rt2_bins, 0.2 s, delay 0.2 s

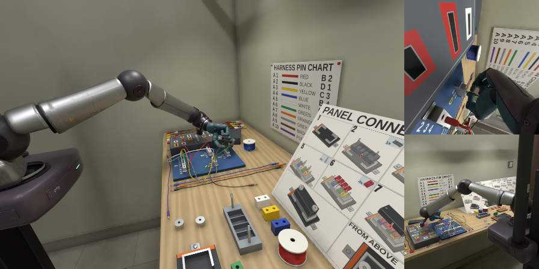R 681 222 50, 0 -81 -58, 100 0 0, 0, tips 17 37 107, 19 56 109, 7 45 62, -10 43 55, -22 42 50. Base. Camera 481 -495 405, 13 93 -35, 98 -18 -12

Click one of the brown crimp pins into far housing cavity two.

0 128 128 129 129 129 128 243 128 129 128 128 128 128 127 128 130 128 126 128 128 127 128 128 128 128
